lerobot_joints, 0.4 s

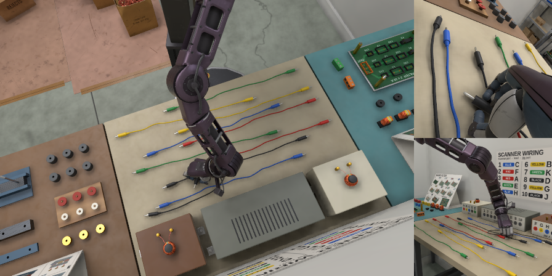R joints -46 55 11 62 58 -76 167, -29 -582 -3, -5 -17 -98, -97 24 0, 9, tips 15 24 90, 15 55 91, 5 37 62, -8 34 56, -18 33 50. Torso joints 789. Base. Camera 64 -792 965, -7 35 -93, 100 6 -5
{"j1.pos": -46.2, "j2.pos": 54.8, "j3.pos": 11.3, "j4.pos": 62.3, "j5.pos": 58.1, "j6.pos": -76.2, "j7.pos": 167.4, "grip.pos": 11, "thumb_x.pos": 14.8, "thumb_y.pos": 24.1, "thumb_z.pos": 90.0, "index_x.pos": 14.5, "index_y.pos": 55.1, "index_z.pos": 91.2, "middle_x.pos": 5.1, "middle_y.pos": 36.7, "middle_z.pos": 62.1, "ring_x.pos": -8.2, "ring_y.pos": 33.6, "ring_z.pos": 55.7, "little_x.pos": -18.1, "little_y.pos": 32.9, "little_z.pos": 50.0, "t1.pos": 788.9, "forward.pos": 0.0, "left.pos": 0.0, "turn_left.pos": 0.0}

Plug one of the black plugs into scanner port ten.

{"j1.pos": -46.0, "j2.pos": 54.8, "j3.pos": 11.2, "j4.pos": 62.1, "j5.pos": 58.1, "j6.pos": -76.2, "j7.pos": 167.2, "grip.pos": 2, "thumb_x.pos": 14.8, "thumb_y.pos": 29.1, "thumb_z.pos": 91.0, "index_x.pos": 15.1, "index_y.pos": 47.2, "index_z.pos": 92.1, "middle_x.pos": 5.5, "middle_y.pos": 36.9, "middle_z.pos": 62.0, "ring_x.pos": -8.3, "ring_y.pos": 33.6, "ring_z.pos": 55.8, "little_x.pos": -18.1, "little_y.pos": 32.9, "little_z.pos": 50.6, "t1.pos": 788.9, "forward.pos": 0.0, "left.pos": 0.0, "turn_left.pos": 0.0}
